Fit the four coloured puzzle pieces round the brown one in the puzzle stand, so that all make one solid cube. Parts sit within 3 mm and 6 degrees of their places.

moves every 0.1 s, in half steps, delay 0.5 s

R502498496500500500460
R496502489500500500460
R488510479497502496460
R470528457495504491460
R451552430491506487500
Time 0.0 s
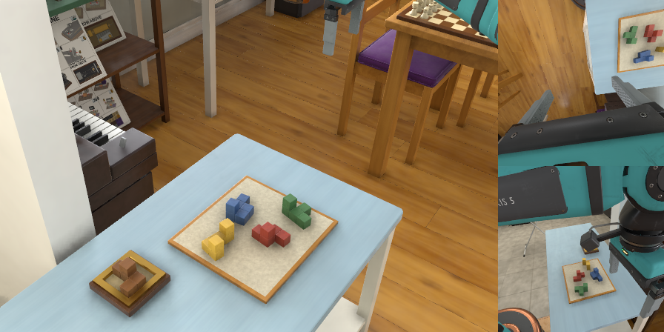C539 R551627511500600500445500416110

R433578404489506481500
R421596383485508480500
R412608372483510476500
R410614368481510475500
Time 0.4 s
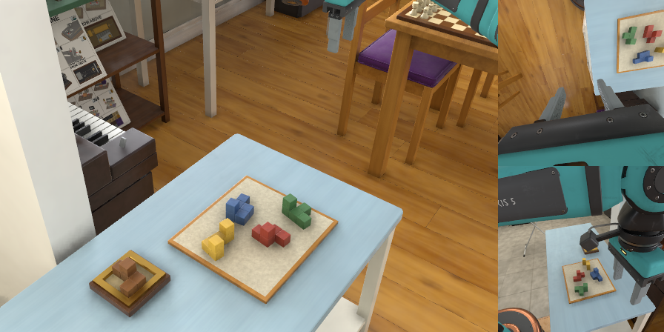C539 R549629508501600499445500417039

R407616365481510475500
R406616362480510477500
R404616361480510477500
R403618363480512477500
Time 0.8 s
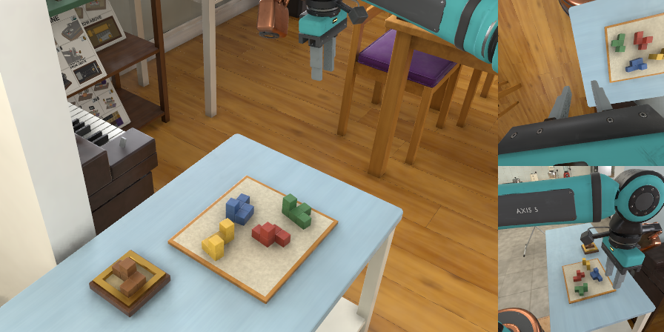C539 R538643492512599492441500419038

R407614369480510477500
R414606377481510480500
R429586398484508483500
R446564423487508490500
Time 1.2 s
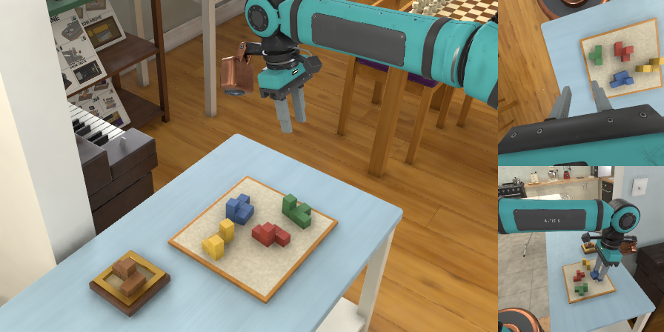C539 R523661472524595481437501422038

R465538452492506494500
R483520476
hold
hold
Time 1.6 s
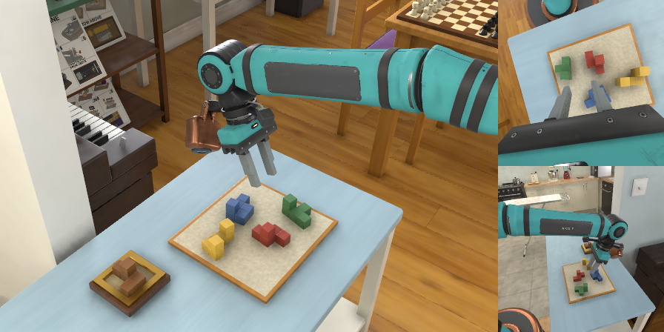C539 R509679452535589471433501425038

hold
hold
hold
hold
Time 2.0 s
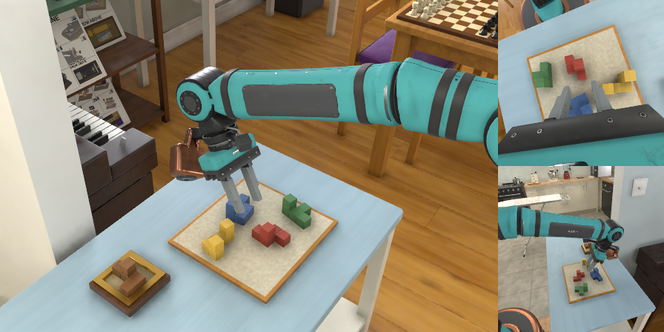C539 R504684446537587467432501427038

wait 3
R503496499
R503494499
hold
R503496499
hold
hold
R504504497
R505512494498500499500
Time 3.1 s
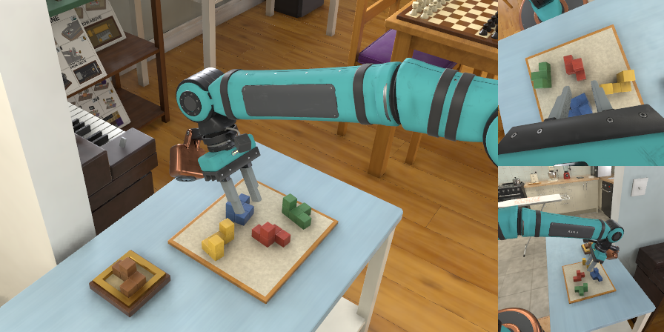C539 R504684446536587466431500427038

R510526487
R517538484
R521548479
R525552476
R521546479
R518538484
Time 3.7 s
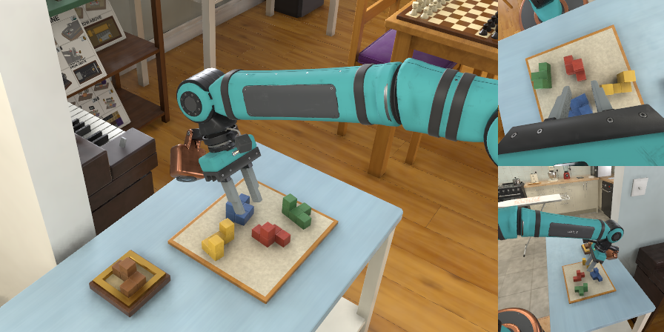C539 R505685446536587466431500427038

R511524490
hold
R504502497
hold
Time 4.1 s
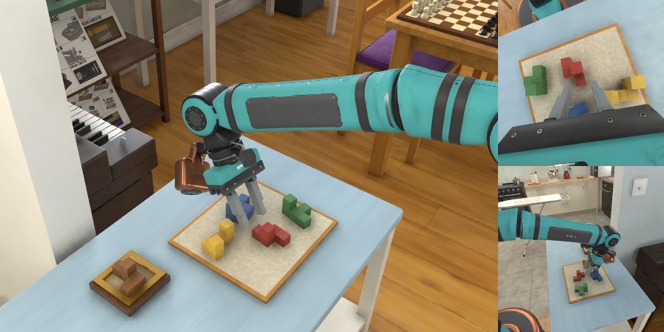C539 R508692443537586466431500427038

R503498499500500500472
hold
hold
hold
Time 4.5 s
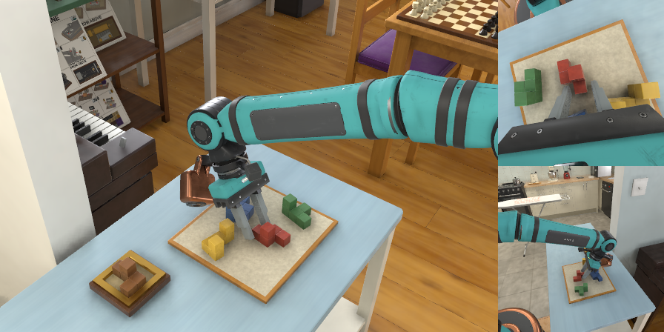C539 R509696441537586466431500427038

hold
hold
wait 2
R501496498
R501490498
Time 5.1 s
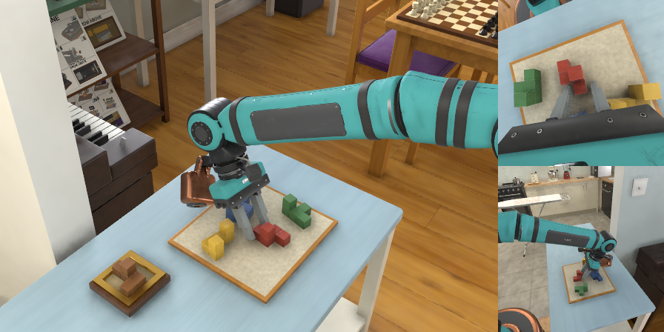C539 R510696441537586466431500427021

R501480498
R502466501
R502454501
R500454500
R501460498
R501474498
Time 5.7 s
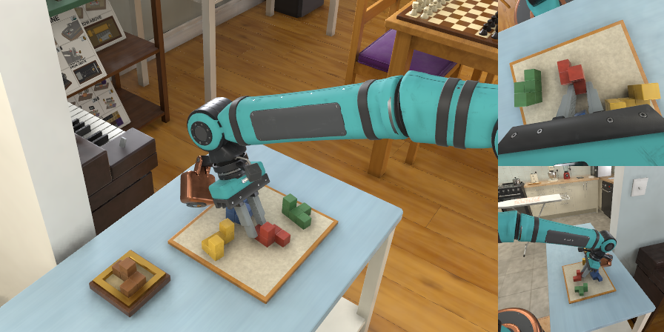C539 R509696441537586466431500427020

hold
hold
hold
hold
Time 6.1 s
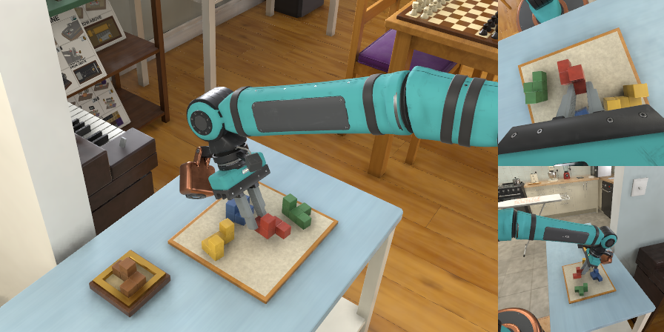C539 R509689441537587466431500427020

R494486495504492506500
R482470491511482514500
R460440481520464527500
R439412471529448542500
R419394461531434555500
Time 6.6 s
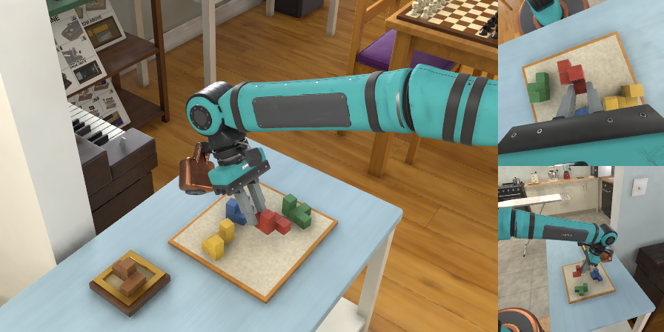C539 R509688441537586466431500427020

R407388454531424566500
R399404447525420574500
R394428443519418577500
R392454438509418579500
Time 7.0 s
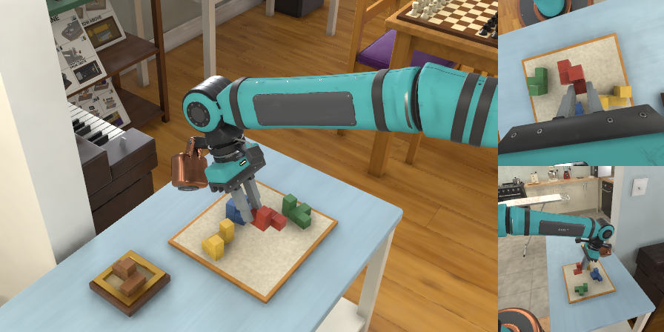C539 R504681439531593478444499417020

R391472435499416581500
R392484429490416582500
R395488428482418580500
R399498423472418577500
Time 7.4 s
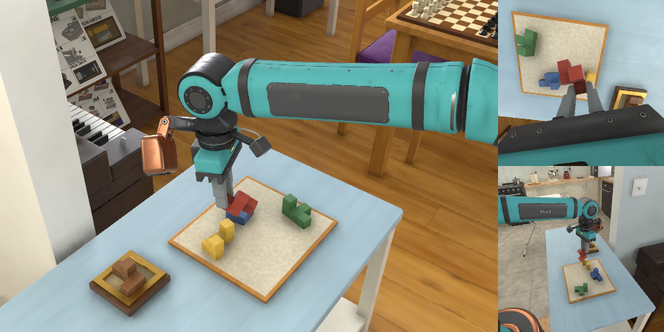C539 R489666431499600499483499402020

R404508423465420574500
R412532425457422566500
R423544430455428558500
R440540445461442546500
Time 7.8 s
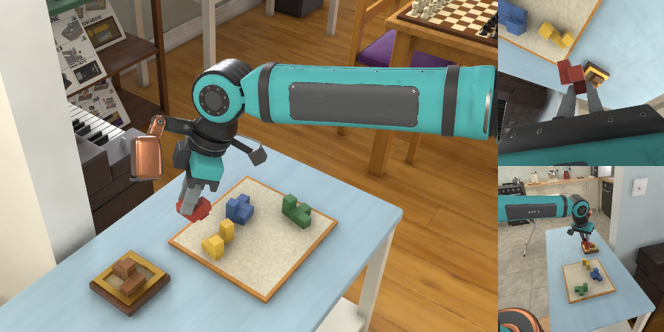C539 R472663420461591486529498404020

R457524460468458534500
R477506478480476519500
hold
hold
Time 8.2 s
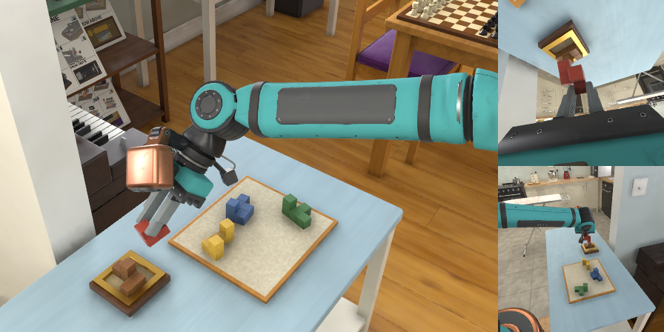C539 R458667408446567449567498426020

hold
hold
hold
hold
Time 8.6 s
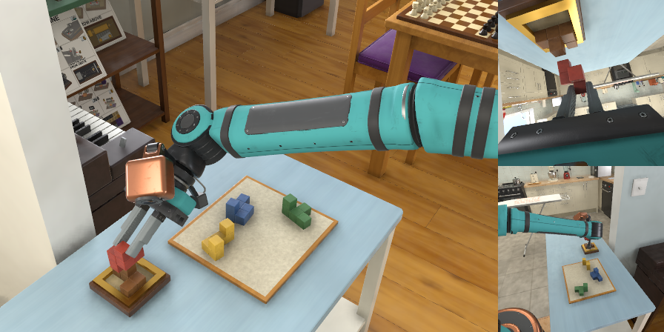C539 R452670403449552432580499440020

R503498499
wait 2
R502498501
R502500501499498502500
R503502504
R501506503
R502508501
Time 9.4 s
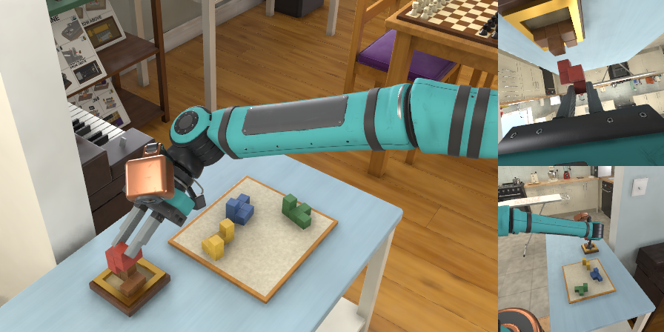C539 R452670403449551431580499440020

R502510501
R503510499
R503512499
R503512499
R503512499
